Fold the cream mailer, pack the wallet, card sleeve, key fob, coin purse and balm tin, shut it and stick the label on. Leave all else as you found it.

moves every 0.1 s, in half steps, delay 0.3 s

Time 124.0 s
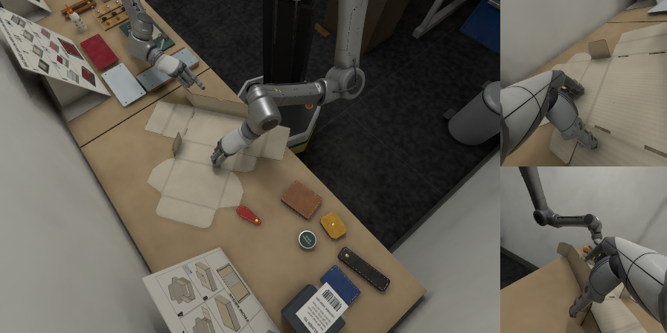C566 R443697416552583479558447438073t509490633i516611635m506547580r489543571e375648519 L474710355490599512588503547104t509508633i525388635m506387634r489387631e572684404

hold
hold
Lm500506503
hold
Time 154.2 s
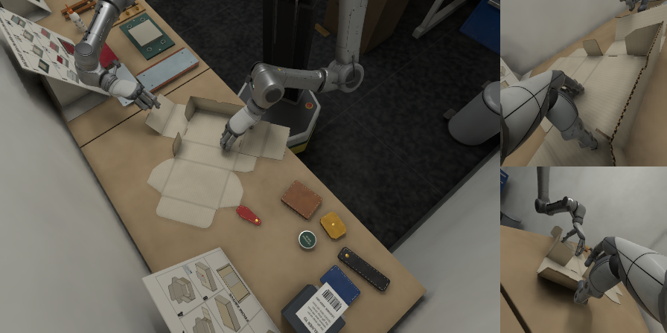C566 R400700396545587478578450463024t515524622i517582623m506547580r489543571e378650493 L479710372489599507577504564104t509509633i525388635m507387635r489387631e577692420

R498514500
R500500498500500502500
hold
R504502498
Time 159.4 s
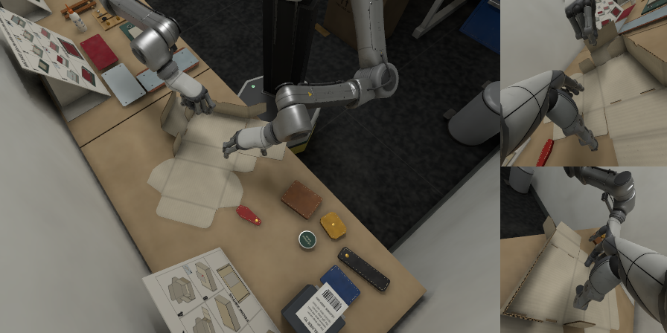C566 R450681379495599484590497457028t515520622i517582623m506547580r489543571e379627468 L489694347483599502599517496104t509510633i525388635m507387636r489387631e591669393

hold
hold
L500498502
R502498504
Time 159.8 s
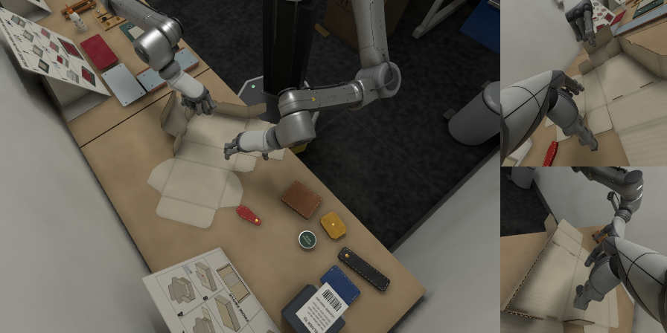C566 R450681379492598484590500457028t515520622i517582623m506547580r489543571e379627467 L490694345482598502598518490104t509510633i525388635m507387636r489387631e591666390

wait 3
Ri500500501
Rt499497504i500505506m500500507r500499502
Rt497488510i502516511m499508529r500497518
Rt495477511i503525509m499536548r498518548
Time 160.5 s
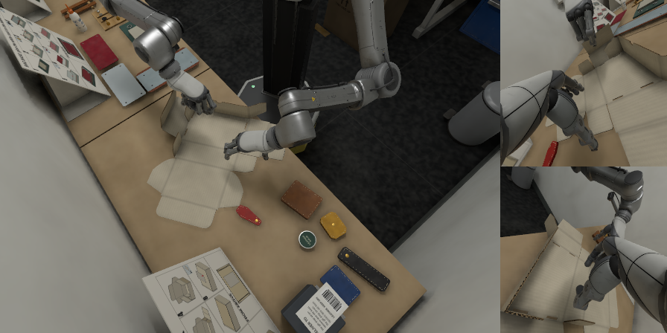C566 R450681379492598484590500457028t515520622i517582624m506547580r489543571e379627467 L490694345482598502598518491104t509510633i525388635m507387636r489387631e591666390

Rt495475505i506521504m500561542r497555555
Rt497484500i506511500m501553521r499568535
Rt499493499i505504500r502541510
Rm501510500r502517499
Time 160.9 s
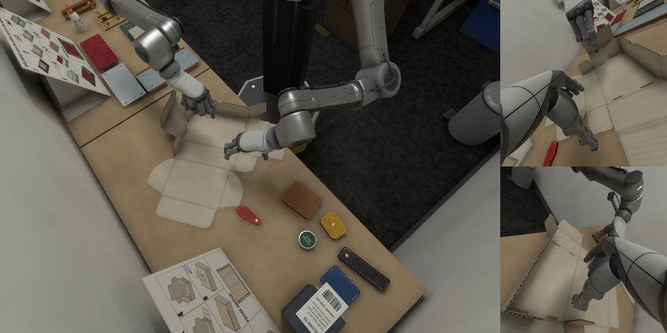C566 R450681379492598484590500457082t510497634i520608635m505583631r487563623e379627467 L490694345483598502598518491104t509510633i525388635m507387636r489387631e591666390

Rt500499500r501509499
hold
Li498500500m499511499r500504501
Li495500500m498535491r499525499
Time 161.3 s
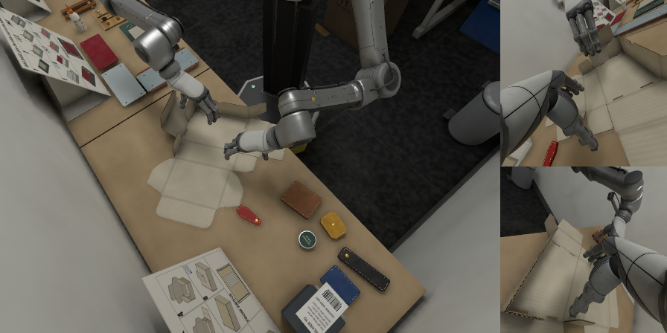C566 R450681379492598484590500457104t509490633i525613635m507612635r489608632e379627467 L490694345483598502598518491104t509510633i525388635m507387636r489387631e591666390

Li493500500m499555469r499561478
Li494500500m501548454r501561450
Lm502525462r502534446
Lm501507481r501508467
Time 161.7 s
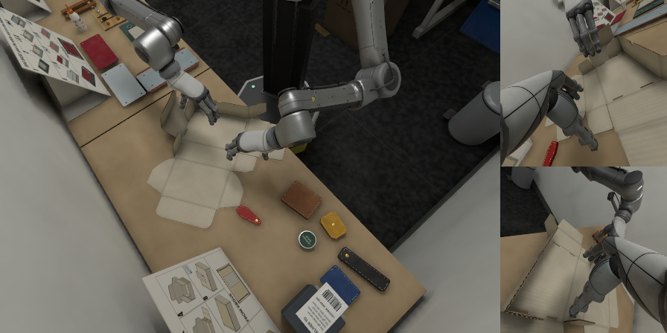C566 R450681379492598484590500457104t509490633i525612635m507613635r489613632e379627467 L490694345483598502598518491092t509510633i521388635m505415630r488407631e591666390

Lm500502492r500500489
Lm500501495r500500496
hold
hold
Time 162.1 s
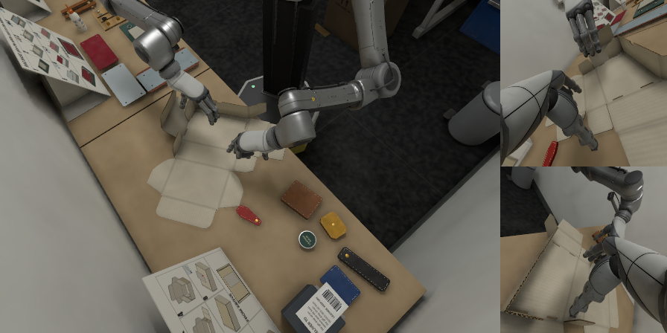C566 R450681379492598484590500457104t509490633i525612635m507613635r489613632e379627467 L490694345482598502598518491073t509510633i517388634m506453584r489457573e591666390

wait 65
R500532502t500503501i500497501m500498500r500498500 L502510496500502500500t501496500i500507501
R500566502t501506501i500495501m500495500r500495500 L502524492500504502500t501493500i500510501
R502586502 L502532490500506502500t502491501i500511501
R500584502t501504500i500497500m500495500r500496500 L502532492500506502500t502491500i500510500
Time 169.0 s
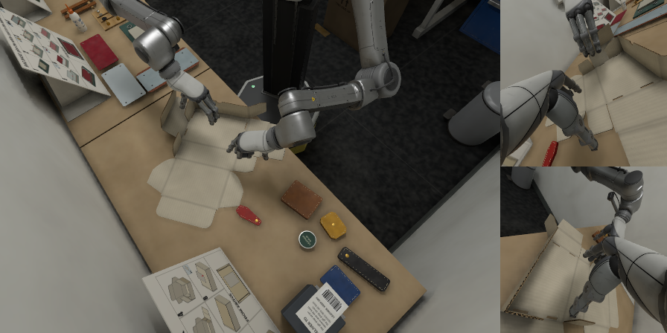C566 R450681379492598484590500457104t509490633i525612635m507613635r489613632e380628467 L490694345482598502598518491073t509510633i517389634m507453581r489457571e591666390

R500584504t500499500i500501500m500499500r500496500 L502532494500504502500t502490500i500510497
R500580506t500507501i500497500m500498500 L502532498500504502500t502490496i500510493
R500560506t500501500i500500499r500500499 L502532500500506502500t502490493i499509491
R500540504i500499500m499500500r500499500 L502532500500506502500t503490491i500504495
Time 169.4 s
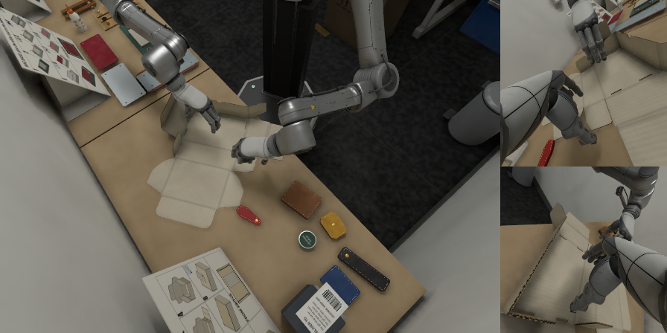C566 R450699379493599485590500457094t510496634i525607636m507607635r489607632e383638468 L490701343481598503597519487053t511498634i517404635m507453581r489457571e589668391

R500528502t500505500i500498500m500497500 L502526502500504502500t501495495i500504495
R500526502t500499499i500498500m500499500r500499500 L500518504t501497496i500504497
R500528502t500502500i500498500m500499500 L500510502t501498497
Rt500497499
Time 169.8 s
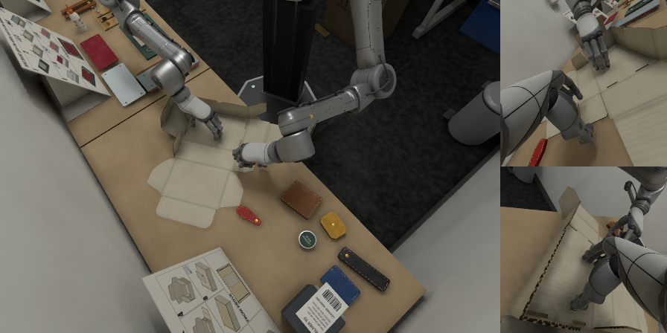C566 R450709379493599484590500457092t510498634i525606635m506606635r489606631e384643469 L490707342480598504597520484035t513485627i516415627m507453581r489457571e588669392

Lt500498500
Rt500498500 Lt500499503i501504499m500500499r500500499
Rt500498500 Lt500499500i500501500r501500500
Ri501499500 Li500501500
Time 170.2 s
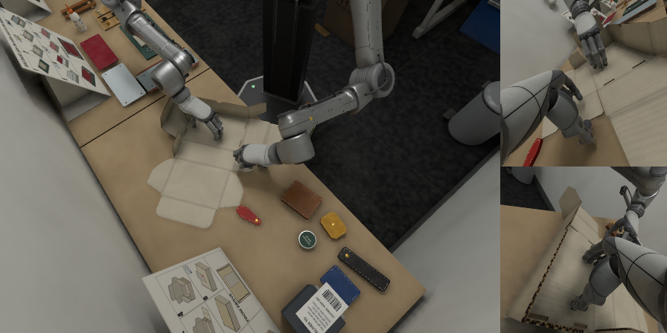C566 R451710379495598483590498457090t510499634i524605635m506604635r489605631e385644469 L490709343479598504596521483030t514482622i516418624m507453581r489457571e588670392

L498500498i499498500r500500501
Rt500498500
Rt500498500 Li500499500
hold
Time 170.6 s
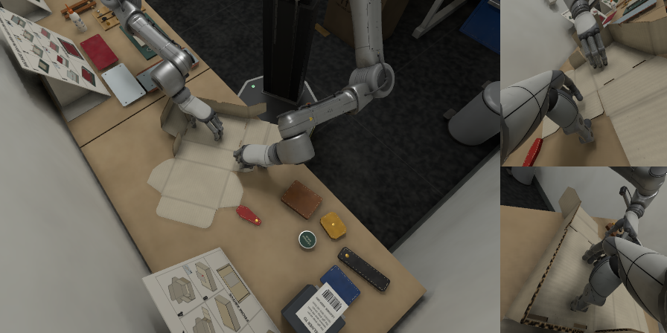C566 R451710379495598483590498457090t510498634i524604635m506604635r489605631e385644469 L490709343480598504596521483028t515480622i517420623m507453580r490457571e587670392

Rt500497500i501500501
hold
L498506498
Ri502500501 L494516498
L492518500
Ri502500500 L490510501
Rt500501500i501500500m500499500 L490502503
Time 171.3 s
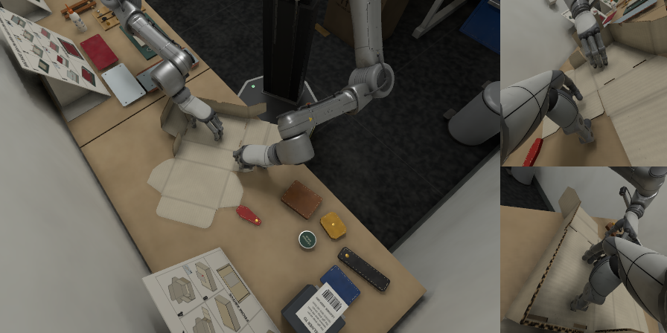C566 R451710379495598483590497457090t510498634i524604636m506604635r489605631e385644469 L490710343480598504596521483028t515480622i517419623m507453580r489457572e587670392

Rt500506501i500497500m500498500 L488502503
Rt500509501i500496501m500497500 L490502501t500499500
Rt500509501m500498500
Rt500507501i500496501 L498500500500500504500
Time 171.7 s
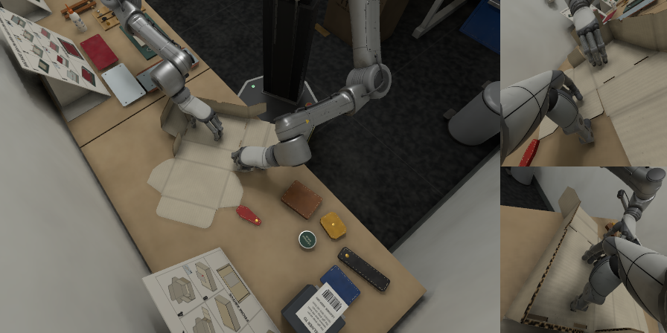C566 R451710379495598483590497457090t510498634i525604636m506604635r489605631e385644469 L488712343480598504596521483028t515480622i517419623m507453580r489457572e585670392

Rt500505500i500497500m500501500 L498496498502500508500
Rt500504500 L498492498503500512500t501496501
Rt500504500 L500488500503500514500
Rt500504501m500501500 L500484500503500516500t501495500
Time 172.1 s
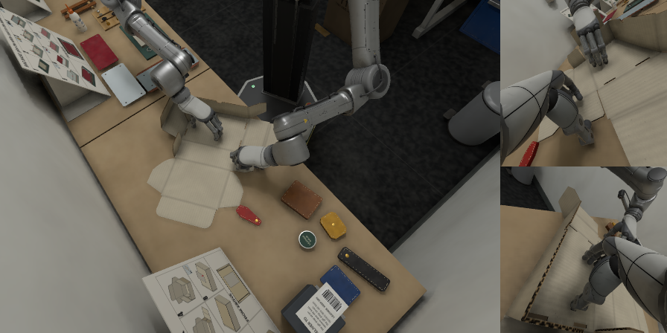C566 R450710379495598483590497457088t510498634i525605636m506602635r489605631e385644469 L487712343479598504596521483030t514482622i517419623m507453580r489457572e585671392

Rt500503501i500498501 L500482500503500522500t501494499
Rm500501500 L500480500505500526500
Rt500502500 L498478502507502528500t501493499
Rm500501500 L494476502505502524500t501492499
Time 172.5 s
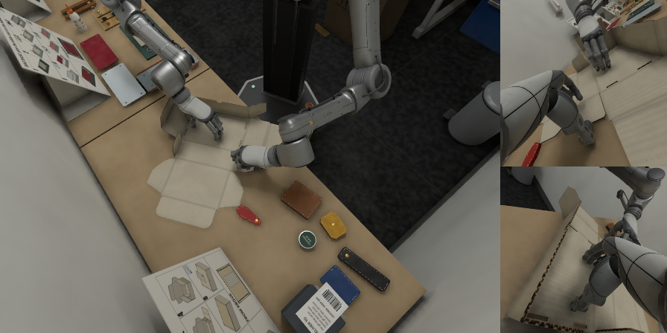C566 R451710379495598483590498457090t510498634i524605635m506603635r489605631e385644469 L487709343469595506593532484031t514483623i517419623m507453580r489457572e587672395

Rt500503500 L488474503503500516500
L482472505503500512500t502491499
Rt500503501 L480474505t502490499
Ri501499500 L476478507502500508500t502489499
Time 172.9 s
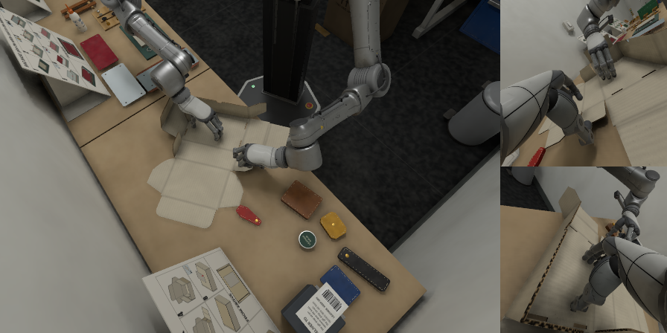C566 R451710379495598483591497458091t510497634i524604636m506604635r489605631e385644469 L487704343454588508587547484031t514483623i517419623m507453580r489457572e588674397

Rt500502500i501500500 L472480509
Rt500503500i501499500 L467488510
L461500512500500498500
L459508514500500496500t500500502
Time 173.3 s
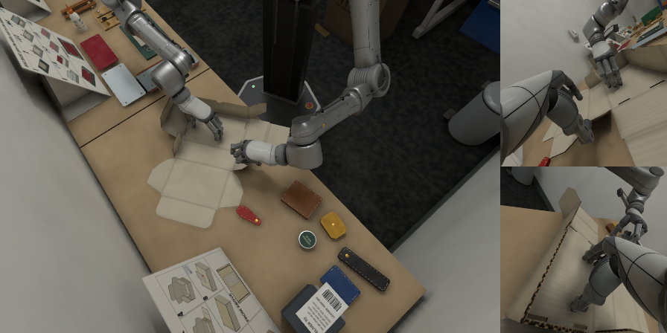C566 R451710379495598483590497458091t510497634i524604635m506604635r489605631e385644469 L484698344449586509584551485026t515478621i517419623m507453580r489457572e587674396

L455512516t499505503
Rt500502501i501499501 L461516514t498510504
Lt497513505
Rt500501500 Lt498508503
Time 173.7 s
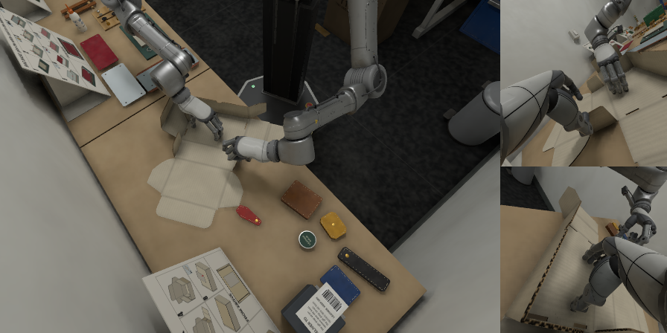C566 R451710379495598483590497457091t510497634i524605635m506604635r489605631e385644469 L477696345451587509585550484014t517466618i517419623m507453580r489457572e582673395

Lt499506502
Rt500503500i500497500
Rt500503500i500498500 Lt500501500
Rt500502500 Lt500500499
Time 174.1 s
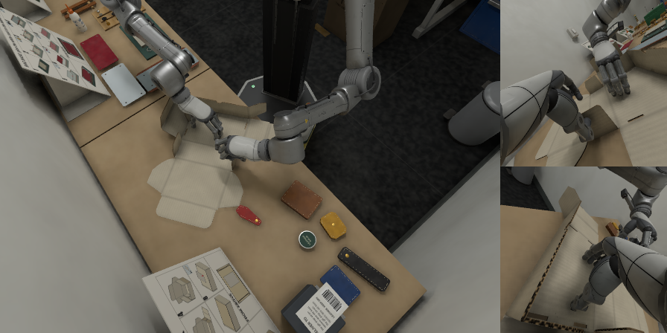C566 R450710379495598483590498457090t510498634i524605635m506604635r489605631e385644469 L473698347451586509585550485029t514481624i517419623m507453580r489457572e581675395

Lt500499499
L500502500t501498499
Rt500501501i501499501 Lt501497499
hold
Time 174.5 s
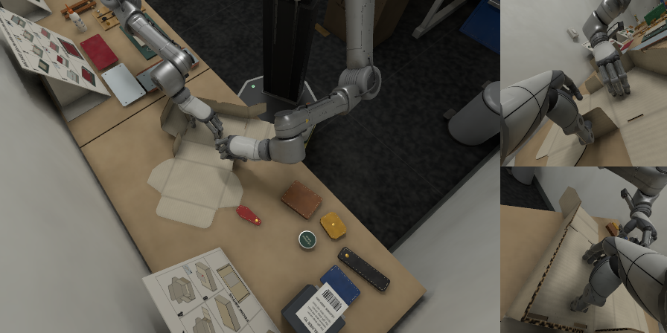C566 R451710379495598483590498457091t510498633i524605635m506604635r489605631e385644469 L474698347450586509585550485031t514483624i517419623m507453580r489457572e581675395

Lt501497499
hold
Rt500501500 Lt501497499
Rt500503500i500498500
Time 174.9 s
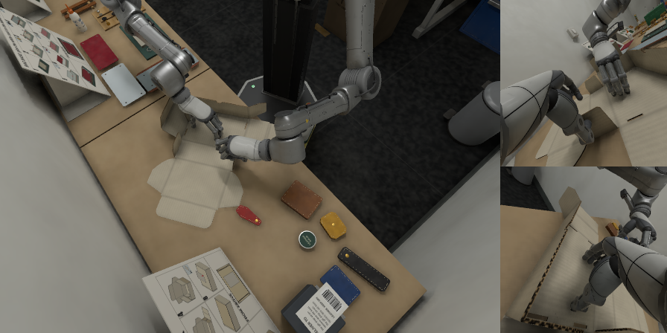C566 R451710379495598483590497457090t510498634i524605635m506604635r489605631e385644469 L474698347450586509585550485030t514482623i517419623m507453580r489457572e581675396

L492500502
L472504507
Rt500502501 L453510510
Ri501499501 L447518513
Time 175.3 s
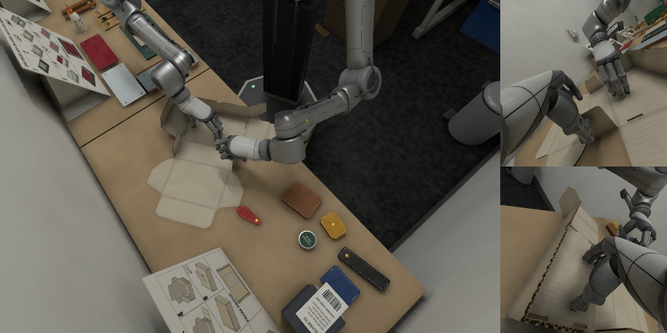C566 R451710379495598483590498457090t510498634i524605635m506604635r489605631e385644469 L474698347450586509585550485028t515480622i517419623m507453580r489457572e580675396

Rt500502500 L451524512500500498500
Rt500501500 L457532512498500492500t500499501
Rt500503500i501498500 L468534508497500490500
Rt500502500 L484520505498500494500
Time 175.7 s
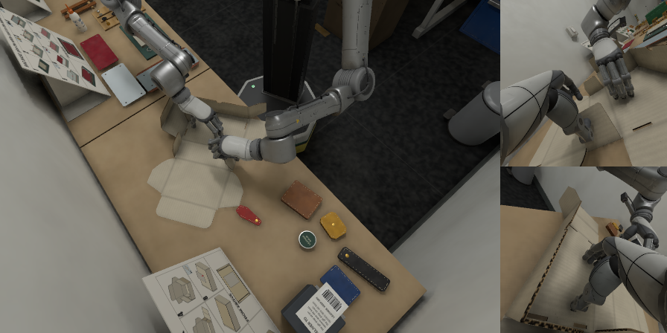C566 R451710379494598483590498457090t510498634i524605635m506604635r489605631e385644469 L466700348451586509585550485027t515479621i517419623m507453580r489457572e575675395

hold
Rt500501500i500498501 L502500500
Lt500501500
hold
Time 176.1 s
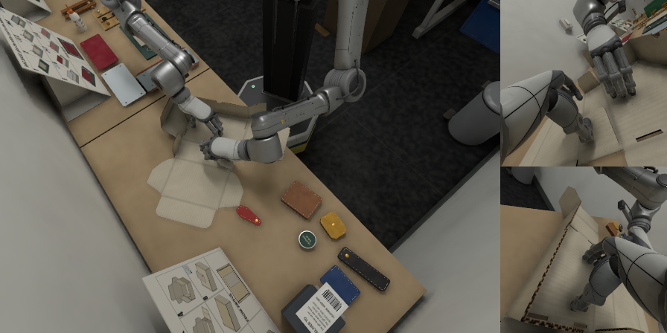C566 R450710379494598483590498457091t510498634i524606635m506604635r489605631e385644469 L460706350455589509587546484026t515478622i517419623m507453580r489457572e569675395

Lt500502500
L506492498500500498500
L522470493498502494500
L535458488497504490500
L537468486495504480500t500501500
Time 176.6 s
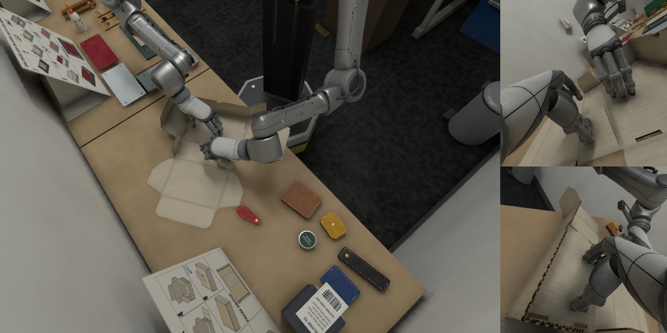C566 R450710379495598483590497457091t510498633i524605635m506604635r489605631e385644469 L460705350455589508588546484027t515479622i517419623m507453580r489457572e569676395

L533490484495504472500
Ri501499500 L531498484496502470500
L531502484494502470500t500499500
L529502485494504470500
